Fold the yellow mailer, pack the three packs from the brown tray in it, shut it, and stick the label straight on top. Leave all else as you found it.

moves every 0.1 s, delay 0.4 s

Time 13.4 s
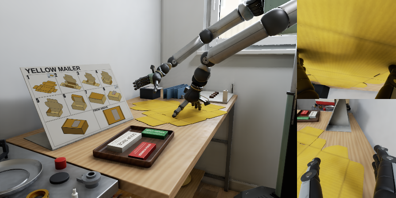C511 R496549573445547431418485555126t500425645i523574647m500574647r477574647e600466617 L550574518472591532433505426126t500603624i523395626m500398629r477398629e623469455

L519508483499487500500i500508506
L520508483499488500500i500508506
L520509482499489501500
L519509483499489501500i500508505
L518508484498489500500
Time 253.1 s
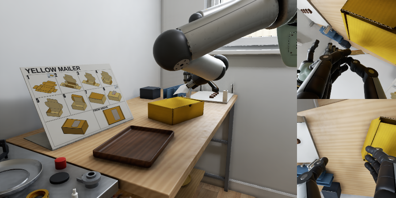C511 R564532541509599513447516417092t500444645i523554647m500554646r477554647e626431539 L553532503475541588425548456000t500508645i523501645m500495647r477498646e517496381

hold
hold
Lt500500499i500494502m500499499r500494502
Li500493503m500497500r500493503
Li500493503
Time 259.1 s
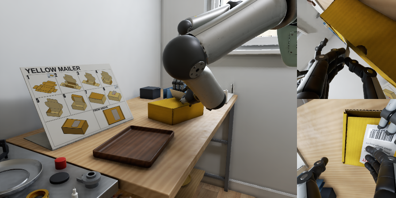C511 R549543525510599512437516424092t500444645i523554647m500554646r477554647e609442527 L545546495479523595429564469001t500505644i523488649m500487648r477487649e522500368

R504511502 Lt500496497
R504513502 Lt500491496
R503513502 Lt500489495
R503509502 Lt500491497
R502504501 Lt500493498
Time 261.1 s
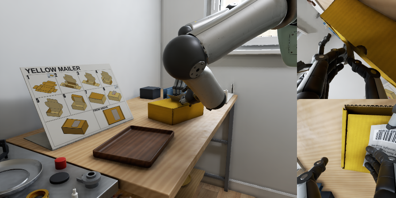C511 R549550526509599512437515424092t500444645i523554646m500554646r477554646e610447529 L545546495479523595429564469006t500510643i523488649m500486648r477487649e522500368

L502499497t500510502i500499498m500502499r500501498
L504498494t500515501i500495498m500498499r500496498
Rr500500501 L505498492t500516500i500493499m500494499r500493499
R502502500 L505499492t500513500
L505499492t500507499i500497500m500497500
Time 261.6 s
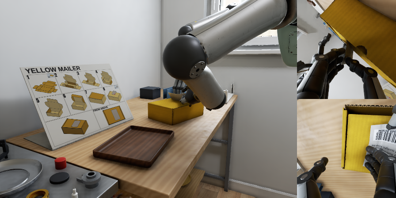C511 R550550526509599511437514424092t500444645i523554646m500554646r477554646e610447529 L545546495479523595429564469001t500507644i523490648m500488647r477489648e522500368

L505499491
L505499490t500498498
Rr500498501 L505498489t500495498
Rr500497501 L503496487t500493498
Rr500497501 L499492483t500492499
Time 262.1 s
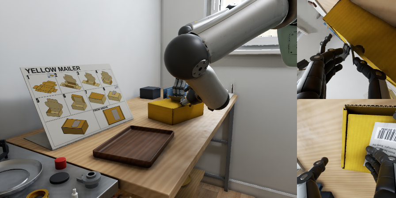C511 R549550526509599511437514423092t500445645i523554646m500554646r477556646e610446529 L547545492479523595429564470026t500527646i523483646m500483646r477483646e523500365

Rr500497501 L496490481t500492499
Rr500497501 L495489481
L488485480495500499500t500495500
Rr500497500 L477478479488499498500
L470474477484499498500
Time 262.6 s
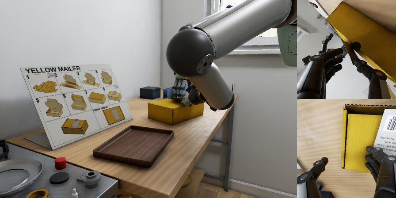C511 R549550526509599511437514423092t500444645i523554646m500554646r477556647e610447529 L547543484479523595429564469021t500522644i523483646m500483646r477483646e524495358

L469474476484499497500t500499501
Rr500496501 L468475478485499496500t500501501
R503502501 L465474480485498495500
L464475482485497493500
R503503501 L464476483485497493500t500502500
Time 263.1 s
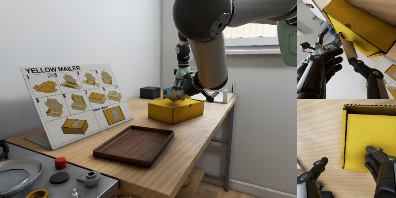C511 R549550526509599511437514423092t500444645i523554646m500554646r477555646e610447529 L535533473479539590431559458015t500516644i523483646m500483646r477483646e527472340

L474483488490498495500
R503502501r500495501 L489492495495499498500t500502500
hold
L502499502
hold
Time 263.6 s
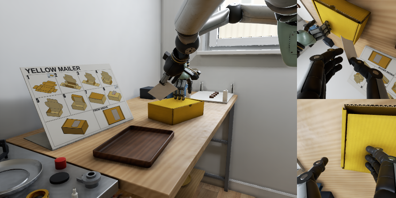C511 R549550526509599511437514423092t500444645i523554646m500554646r477555646e610447529 L516521462481563575439552441017t500518645i523483646m500483646r477483646e532462333

Rr500495501
hold
hold
hold
hold
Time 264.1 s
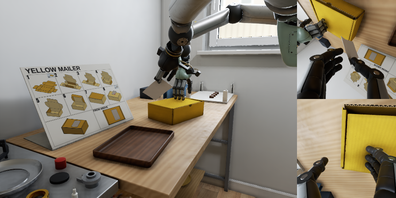C511 R549550526509599511437514423092t500444645i523554646m500554646r477555646e610447529 L515520461481565573440551439018t500519645i523483646m500483646r477483646e532462334

Rr500494501
hold
hold
hold
R505490502 L509500510504496495500
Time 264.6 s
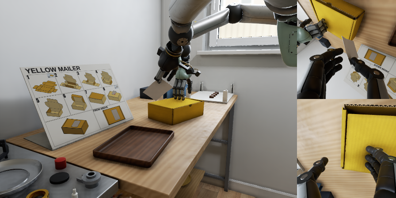C511 R549550526509599511437514423092t500444645i523554646m500554646r477555646e610447529 L515520461481565574440551439018t500519645i523483646m500483646r477483646e532462334

R505479504501499499500 L517501520508493490500
R500480507501488499500r500501500 L520501525510492489500
R497487510501476499500r500504499 L520501527510492489500
R495491512501471500500 L519503527510492490500
R494492513500471500500 L518504528509492490500
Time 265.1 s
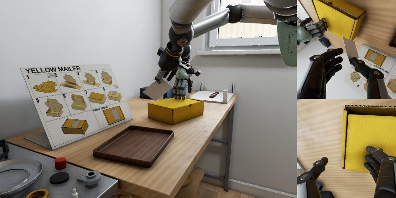C511 R550547526509599512437515423092t500444645i523554646m500554646r477550647e611444529 L517521464482563575445557439018t500519645i523483646m500483646r477483646e530463336

R494492513500471500500e502488498 L518505529508493491500e483513527
R494492513501471500500 L518506529508493491500e484514529
R494492513501470500500 L518507529509493491500
R495492513500470500500e506496505 L518509529508494492500
R495491513500471501500e507498508 L517509528508494492500
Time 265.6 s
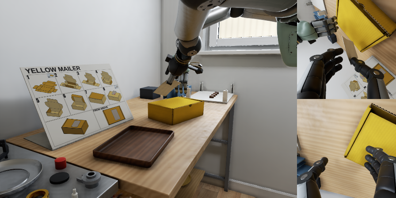C511 R547541533504599515478516404092t500444645i523554646m500554646r477554646e612437529 L527522479482553583468576444018t500519645i523483646m500483646r477483646e522470347

R495492514501471501500e507498507 L517509526507494492500
R494493514501471501500e506502508 L511506516504496496500t500499500
R494492513501472500500e505501506 L505502505502498499500
R497495507500483500500 L502499500501500500500
hold
